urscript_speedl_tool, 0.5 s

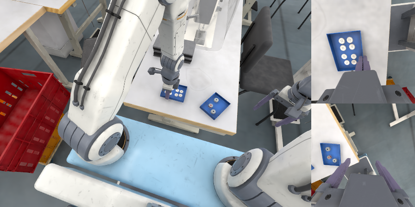R 420 510 221, 0 100 0, 66 0 -75, 80. L 58 622 372, 0 100 0, -30 0 -95, 1. Camera 642, 0 88 47, 100 0 0

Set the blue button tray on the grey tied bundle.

speedl(in_tool([0.000, 0.000, 0.000, 0.00, 0.00, 0.00]), a=5) # right
rq_move(0) # right
speedl(in_tool([0.000, -0.001, -0.056, 0.00, 0.00, 0.00]), a=5) # left
rq_move(255) # left
